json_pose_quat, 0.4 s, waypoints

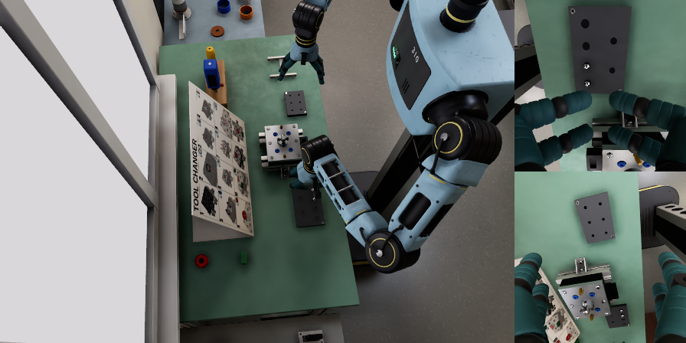R 300 -234 1030, 3 13 -99, -98 20 0, 112, tips 19 -66 131, 19 66 131, -19 66 131, -19 -66 131. L 313 110 948, 0 0 -100, 100 1 0, 13, tips 19 15 109, 19 -15 109, -19 -14 109, -19 15 109. Base. Camera 482 577 2106, -1 -41 -91, -100 8 -2
{"right": {"position": [0.300, -0.234, 1.030], "rotation": [0.054, -0.631, 0.773, 0.042], "gripper": 0.112, "thumb": [0.019, -0.066, 0.131], "index": [0.019, 0.066, 0.131], "middle": [-0.019, 0.066, 0.131], "ring": [-0.019, -0.066, 0.131]}, "left": {"position": [0.313, 0.110, 0.948], "rotation": [0.002, 0.704, 0.711, 0.000], "gripper": 0.013, "thumb": [0.019, 0.015, 0.109], "index": [0.019, -0.015, 0.109], "middle": [-0.019, -0.014, 0.109], "ring": [-0.019, 0.015, 0.109]}, "base": [0.000, 0.000, 0.000]}

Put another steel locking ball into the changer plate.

{"right": {"position": [0.301, -0.234, 1.030], "thumb": [0.019, -0.067, 0.131]}, "left": {"position": [0.294, 0.144, 0.879], "rotation": [-0.002, 0.705, 0.709, 0.001]}}
